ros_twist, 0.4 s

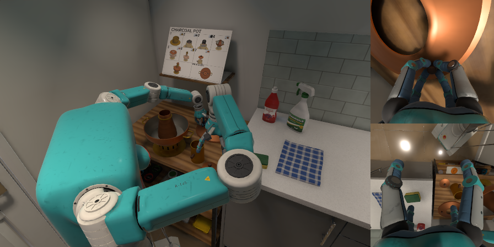R 417 -32 343, 0 0 -100, 0 100 0, 126, tips 0 -73 123, 72 0 123, 0 72 123, -72 0 123. L 566 521 36, 20 -1 -98, -54 -83 -10, 15, tips 0 13 123, 13 0 123, 0 -16 123, -16 0 123. Base. Camera 162 -586 882, 20 79 -58, 96 -29 -6

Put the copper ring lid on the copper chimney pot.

right_twist: {linear: {x: 0.000, y: 0.000, z: 0.001}, angular: {x: 0.00, y: 0.00, z: 0.00}}
right_gripper: {position: 0.126}
right_thumb: {thumb_x: 0.000, thumb_y: 0.000, thumb_z: 0.000}
right_index: {index_x: 0.000, index_y: 0.000, index_z: 0.000}
right_middle: {middle_x: 0.000, middle_y: 0.000, middle_z: 0.000}
right_ring: {ring_x: 0.000, ring_y: 0.000, ring_z: 0.000}
left_twist: {linear: {x: 0.000, y: 0.000, z: 0.006}, angular: {x: -0.03, y: -0.02, z: 0.01}}
left_gripper: {position: 0.000}
left_thumb: {thumb_x: 0.000, thumb_y: -0.033, thumb_z: -0.028}
left_index: {index_x: -0.044, index_y: -0.001, index_z: -0.052}
left_middle: {middle_x: 0.000, middle_y: 0.046, middle_z: -0.051}
left_ring: {ring_x: 0.043, ring_y: -0.001, ring_z: -0.047}
cmd_vel: {linear: {x: 0.000, y: 0.000}, angular: {z: 0.000}}
